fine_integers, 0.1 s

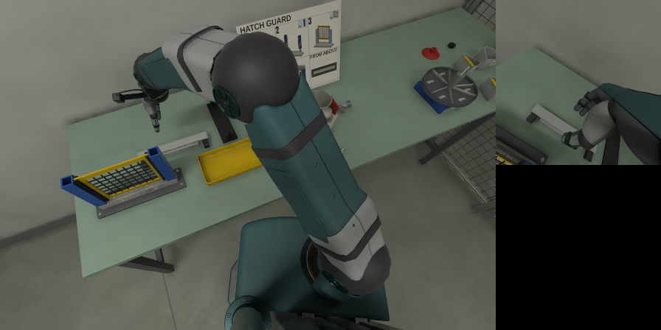R 433 496 187, -34 7 -94, 87 40 -29, 47, tips 16 16 125, 21 78 125, 4 78 125. Base. Camera 2 178 800, 44 3 -90, 8 -100 0
43280,49575,18721,-15441,-23397,1876,4694,1556,1573,12459,2125,7767,12512,448,7766,12475,0,0,0

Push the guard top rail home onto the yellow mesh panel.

44872,48652,14089,-15431,-23507,2543,4739,1560,1548,12406,2094,7804,12577,450,7771,12471,0,0,1
